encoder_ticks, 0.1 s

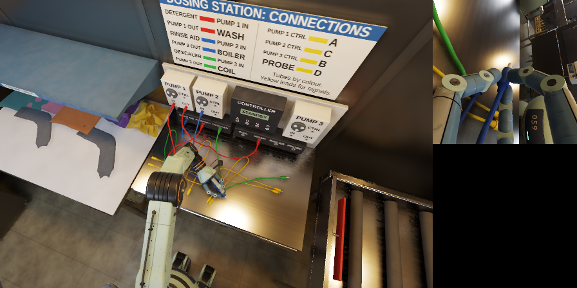R joints -16 52 82 134 -96 33, 445 -45 948, -39 -84 -38, -87 19 46, 11, tips 0 -14 146, 11 6 145, -12 8 145. Torso joints 280. Base. Camera 199 -141 1909, 44 20 -88, 38 -93 -2
1864,2635,2976,3574,954,2419,11,0,-14,146,11,6,145,-12,8,145,280,0,0,2048

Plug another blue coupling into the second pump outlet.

1837,2599,3014,3522,914,2421,0,0,-9,144,5,3,143,-6,4,142,280,0,0,2048
